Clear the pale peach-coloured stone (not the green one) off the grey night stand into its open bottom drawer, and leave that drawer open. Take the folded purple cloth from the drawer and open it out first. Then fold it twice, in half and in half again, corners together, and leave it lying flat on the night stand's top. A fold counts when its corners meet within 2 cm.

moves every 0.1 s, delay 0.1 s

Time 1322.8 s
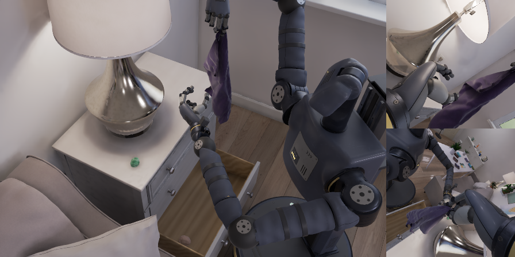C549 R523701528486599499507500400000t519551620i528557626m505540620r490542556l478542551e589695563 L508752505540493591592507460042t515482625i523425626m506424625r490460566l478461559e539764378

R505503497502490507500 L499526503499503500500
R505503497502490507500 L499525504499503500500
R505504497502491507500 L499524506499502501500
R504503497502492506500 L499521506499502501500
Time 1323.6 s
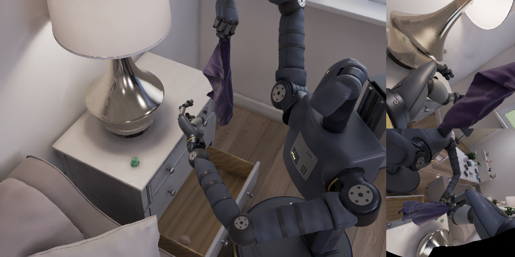C549 R526704526469595500530510405000t519551620i528557626m505540619r490542556l478542551e590700567 L507772508546496589589507455042t515482625i523425626m506424625r490460566l478461559e539770383

L500501500
hold
hold
hold
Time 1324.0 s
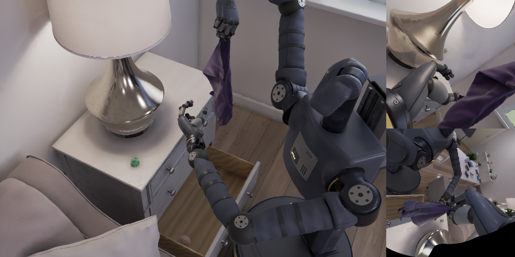C549 R526704526468595500531510405000t519551620i528557626m505540619r490542556l478542551e590700567 L507773509546496589589507454042t515482625i523425626m506424625r490460566l478461559e539770384

hold
hold
hold
L502498498500499500500t500497500i500503500m500504500
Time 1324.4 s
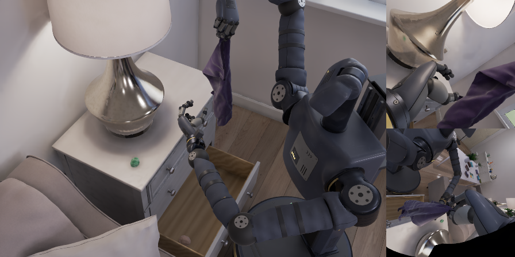C549 R526704526468595500531510405000t519551620i528557626m505540619r490542556l478542551e590700567 L507773509546496589589507454042t515482625i523425626m506424625r490460566l478461559e539770384

L503496495500498500500t500494499i500504499m500503499r500500499
L505493491501497500500t500497500i500503500m500503500r500499500
L509490489501496500500t500493499i500504500m500503500r500500499
L512486487501494500500t500501500i500499500m500499500r500500501
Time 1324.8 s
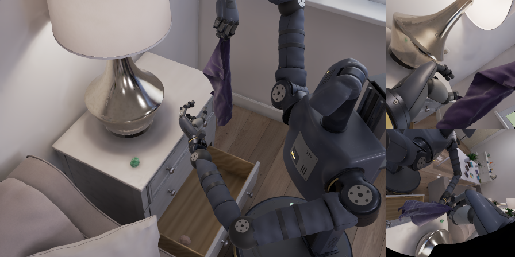C549 R526704526468595500531510405000t519551620i528557626m505540619r490542556l478542551e590700567 L508771507543496590590507457034t515477624i523428625m506428625r490460566l478461559e540772381

L514483487501493500500i500499500m500499500r499500500
L515482487500492499500m500499500r500500501
L515481488500492499500r500500499e511520491
L515481491501492500500r501500500e511521497
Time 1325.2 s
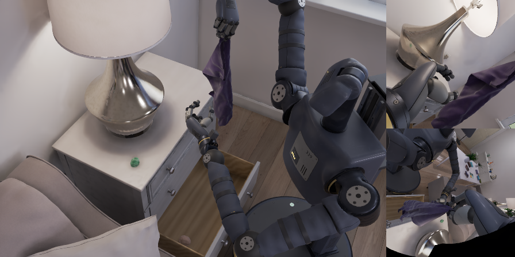C549 R526704526468595500531510405000t519551620i528557626m505540619r490542556l478542551e590700567 L513764501533495594594506467035t515478624i523428625m506427625r490460566l478460559e545781374

L516480493502491500500e511523503
L517479494502490500500e512525509
L518478496502490500500r499500500
L519478498501490500500
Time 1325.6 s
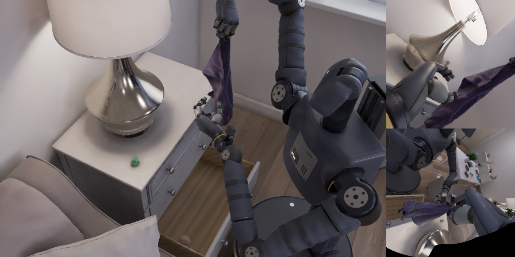C549 R526704526468595500531510405000t519551620i528557626m505540619r490542556l478542551e590700567 L520755498520494598598507481035t515478624i523428625m506428625r491460566l478460559e550791374

L519479499501489500500e503512519
L517481500502489500500e498503518
L514483503502490499500e494496519
L509485512501492500500e490488523
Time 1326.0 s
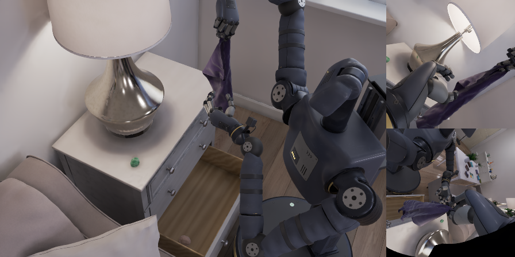C549 R526704526468595500531510405000t519551620i528557626m505540619r490542556l478542551e590700567 L527746497503492600600507497035t515478624i523428625m506428625r490460566l478460559e551796382

L504487521500493500500e487482527
L500492525500495500500e487480525
L498496525e489480519
L497498521e490480514
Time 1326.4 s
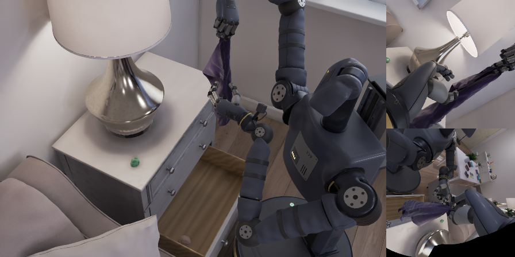C549 R526704526468595500531510405000t519551620i528557626m505540619r490542556l478542551e590700567 L529740505493491599599506508035t515478624i523428625m506428625r490460566l478460559e546789392

L497500517e491480509
L497500512e493483505
L498500507e495487502
L499500503
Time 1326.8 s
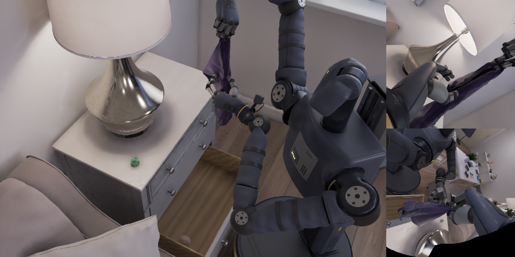C549 R526704526468595500531510405000t519551620i528557626m505540619r490542556l478542551e590700567 L527740513492491599599507508035t515478624i523428625m506428625r490460566l478460559e543781397

hold
hold
hold
hold
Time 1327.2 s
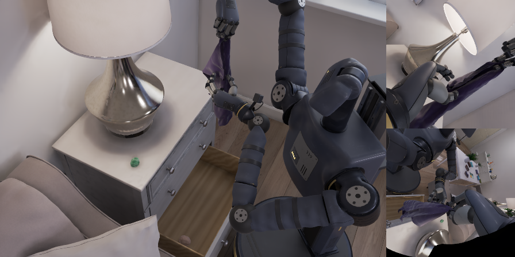C549 R526704526468595500531510405000t519551620i528557626m505540619r490542556l478542551e590700567 L527740513492491599599506508035t515478624i523428625m506428625r490460566l478460559e542779397

hold
hold
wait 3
L502499501t500498500i500503500m500502500e498495500
L503499502t500496500i500505500m500504500e497492501
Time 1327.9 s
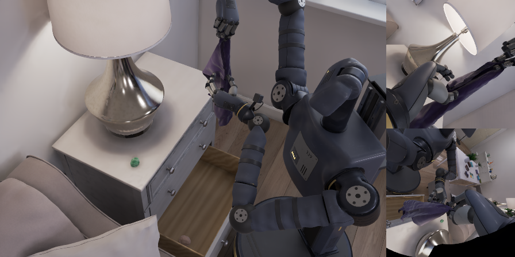C549 R526704526468595500531510405000t519551620i528557626m505540619r490542556l478542551e590700567 L527740513492491599599506508035t515478624i523428625m506428625r490460566l478460559e542779397

Li500505500m500504500e498495501
Lt500497500i500505500m500504500
Lt500497500i500505500m500504500
Lt500497500i500505500m500504500
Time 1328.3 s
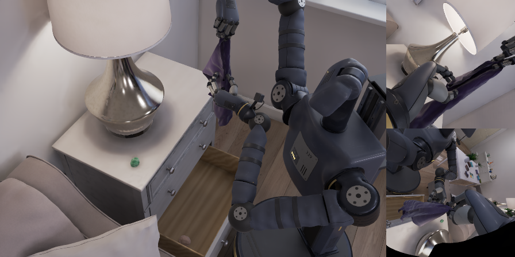C549 R526704526468595500531510405000t519551620i528557626m505540619r490542556l478542551e590700567 L528740514492491599599506508025t515474624i523434626m506433625r490460566l478460559e541777397

Lt500497500i500506500m500504500
Lt500497500i500506500m500504500
Lt500496500i500506499m500504500
Li500506499m500504500
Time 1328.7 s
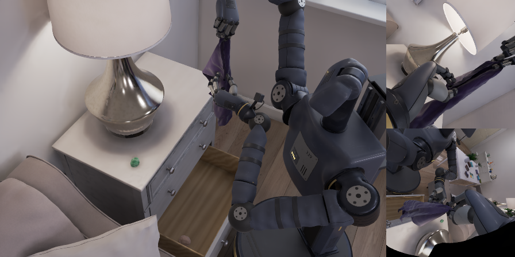C549 R526704526468595500531510405000t519551620i528557626m505540619r490542556l478542551e590700567 L528740514492491599599506508016t516470624i524442626m506438625r490460566l478460559e541777397

Lt499496500i500505500m500504500
Lt499496500m500504500
Lt500496500i500504500m500504500
Lt500496500i500505499m500504500
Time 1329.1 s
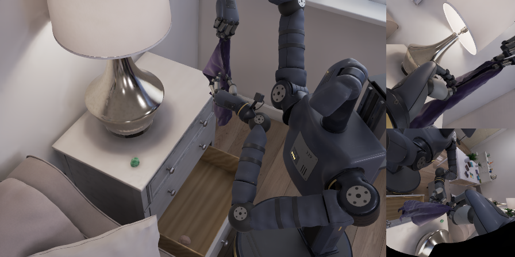C549 R526704526468595500531510405000t519551620i528557626m505540619r490542556l478542551e590700567 L528740514492491599599506508006t515466624i524447625m506443625r490460566l478460559e541777397

Lt500496500i500505499m500504500
Lt500496500i500504499m500505500
Lt500495500m500505500
Lt500494500m500505500
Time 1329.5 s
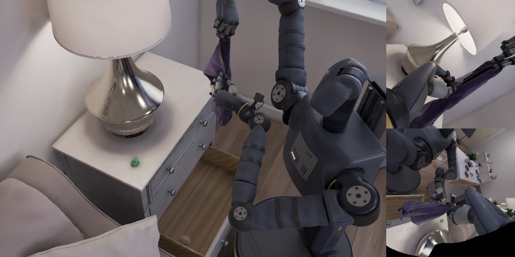C549 R526704526468595500531510405000t519551620i528557626m505540619r490542556l478542551e590700567 L528740514492491599599506508000t515463625i524451625m506448625r490460566l478460559e541777397

Lt500493500m500505500
Lt501491498m500504498
Lt502478491i496509497m499511494r500499498l501500498
Lt504466483i494515493m498517489r500500497
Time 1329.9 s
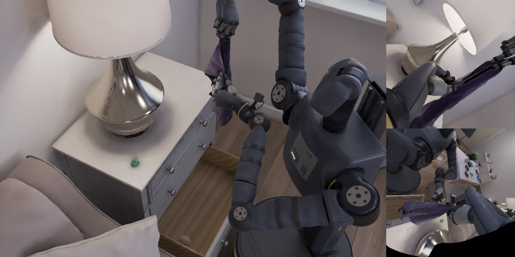C549 R526704526468595500531510405000t519551620i528557626m505540619r490542556l478542551e590700567 L528740514492491599599506508000t515461626i525451625m507449627r490460566l478460559e541777397

Lt505463481i494517492m497519489l501500497
Lr500500497
Lm498518489r500500497l501500498
Lr500500497l500500498
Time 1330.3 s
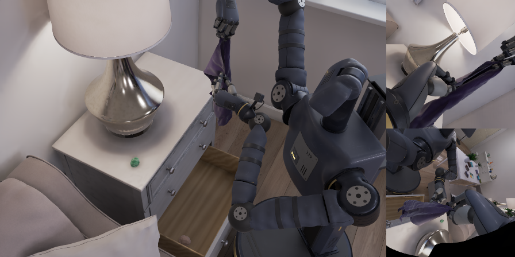C549 R526704526468595500531510405000t519551620i528557626m505540619r490542556l478542551e590700567 L528740514492491599599506508000t514461625i524452625m506450626r490460562l479460556e541777397

Lm498518489r500500497l500500498
Ll500500498
Lr500499497l500499498
Ll500499498
hold
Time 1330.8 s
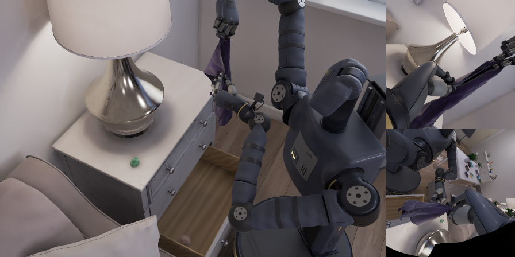C549 R526704526468595500531510405000t519551620i528557626m505540619r490542556l478542551e590700567 L528740514492491599599506508000t514461625i524452625m507450626r490460558l478460553e541777397

Lr500499499l500499499
Ll500499499
Lr500499499
Lr500499499
Lr500499499
Lr500498499
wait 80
R500502500500501500500 L500499500e498494498
R500503502499503499500 Le496489497
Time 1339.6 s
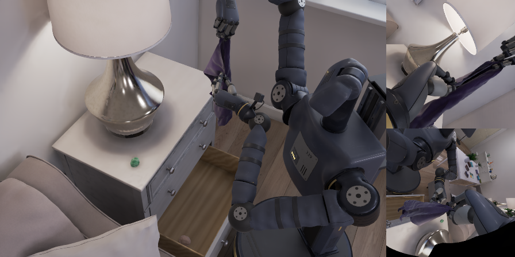C549 R526704526468595500531510405000t519551620i528557626m505540619r490542556l478542551e590700567 L528740514492491599599506508000t514461625i524452625m507450626r490457556l478458551e541777397

R499502505498505498500 L500498501499501500500
R498500508497507497500 L499496502499502500500e495484496
R498498512496510496500 L499494504499503500500e494480495
R497498515495512495500 L499493505498503500500e495480497
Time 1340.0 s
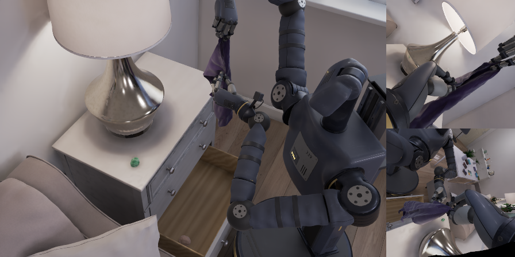C549 R525705528471596499524507403000t519551620i528557626m505540619r490542556l478542551e591701567 L528739515494492599600507507000t514461625i524452625m507450626r490457556l478458551e539772396

R496499518495513495500 L498493506498503500500e496481499
R496499519495513495500 L498492506498504500500e496478499
R496499519495513495500 L498492506498504500500e496477498
R496500520495513495500 L498491507498503500500e497477501
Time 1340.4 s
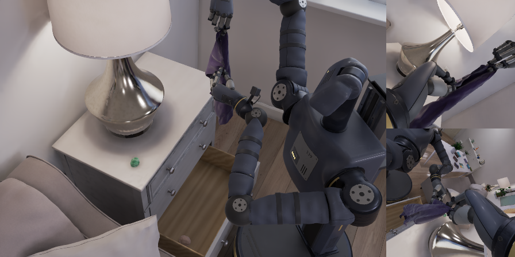C549 R524705535478597496505497400000t519551620i528557626m505540619r490542556l478542551e593702568 L527736517499494600600507501000t514461625i524452625m507450626r490457556l478458551e537763395

R495501522496512498500 L498490508497503500500e497470500
R495503525498510501500 L498488509496503501500e498470500
R495505527498509502500 L498487509496504501500
R494507528498510502500 L497487510496504501500
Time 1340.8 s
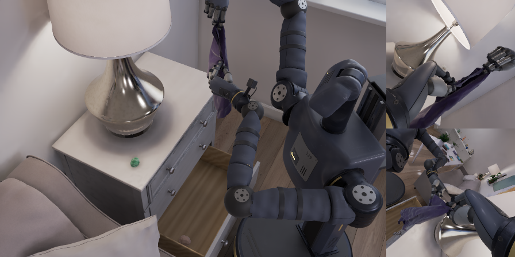C549 R522705545480598494487491401000t519551620i528557626m505540619r490542556l478542551e594705569 L526731521504499600600507496000t514461625i524452625m507450626r490457556l478458551e536751396

R494510527498510502500 L497487511496503501500e502469505
R495512526498509502500 L497487512496503501500e504462506
R496514524499509502500 L497489512496503501500e504470505
R496515521499510502500 L497490511496503501500e504478506
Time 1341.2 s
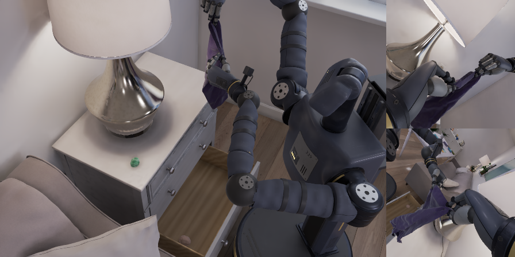C549 R519710557476597493473486405000t519551620i528557626m505540619r490542556l478542551e596710572 L525726526510505599599508490000t514461625i524452625m507450626r490457556l478458551e537738398

R496517518499510502500 L496490511496503501500e505480507
R497518515500508502500 L496491511497503501500e506480508
R499516512500507502500 L497493510497503500500e505483507
R500514509500506502500e510511503 L497494508497502500500e504487506
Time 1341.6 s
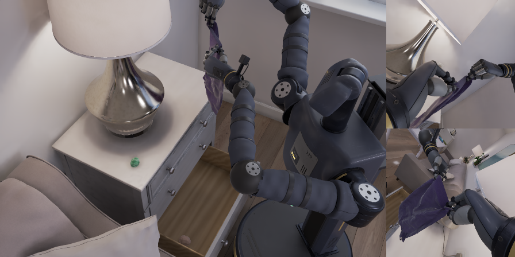C549 R517717566473596495461484409000t519551620i528557626m505540619r490542556l478542551e600715575 L524722531514510598598509485000t514461625i524452625m507450626r490457556l478458551e539728402

R500510505500504501500 L498496505e503492504
R499506502500503501500 L499497503500501501500e502495503
L499498501500501500500e501497501
R500500500
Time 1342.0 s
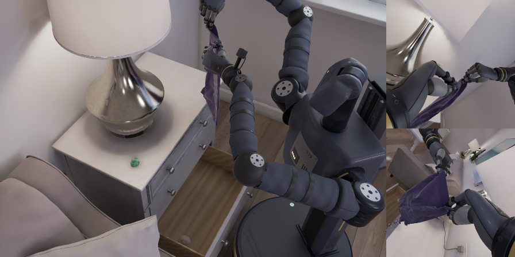C549 R517722569470595497455483413000t519551620i528557626m505539619r490542556l478542551e604719575 L523720534517513598598509482000t514461625i524452625m507450626r490457556l478458551e541724404

hold
hold
hold
hold
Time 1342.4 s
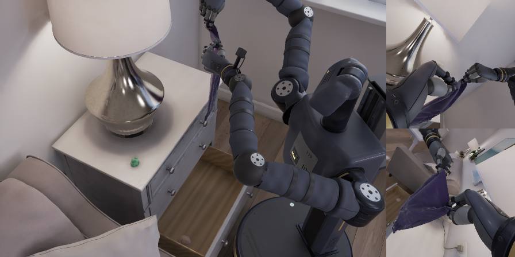C549 R517722569470595497454483413000t519551620i528557626m505539619r490542556l478542551e604719575 L523720534517513598598508482000t514461625i524452625m507450626r490457556l478458551e541724404

hold
hold
hold
hold
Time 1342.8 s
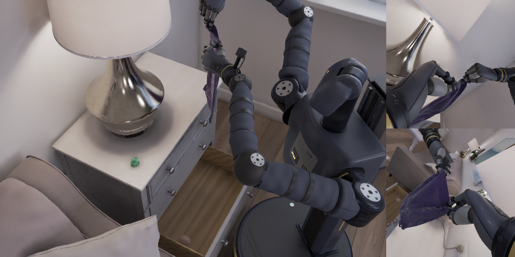C549 R517722569470595497455483413000t519551620i528557626m505539619r490542556l478542551e604719575 L523720534517513598598508482000t514461625i524452625m507450626r490457556l478458551e541724404

hold
hold
hold
hold
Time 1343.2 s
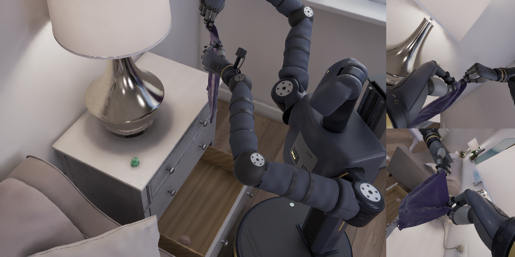C549 R517722569470595497455483413000t519551620i528557626m505539619r490542556l478542551e604719575 L523720534517513598598508482000t514461625i524452625m507450626r490457556l478458551e541724404

hold
hold
hold
hold
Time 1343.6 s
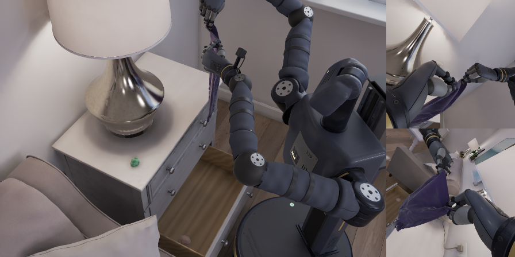C549 R517722569470595497455483413000t519551620i528557626m505539619r490542556l478542551e604719575 L523720534517513598598508482000t514461625i524452625m507450626r490457556l478458551e541724404

hold
hold
hold
hold
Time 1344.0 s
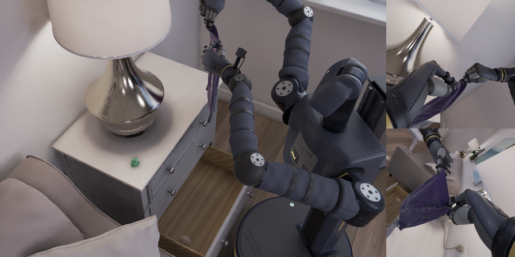C549 R517722569470595497455483413000t519551620i528557626m505539619r490542556l478542551e604719575 L523720534517513598598508482000t514461625i524452625m507450626r490457556l478458551e541724404

hold
hold
hold
hold
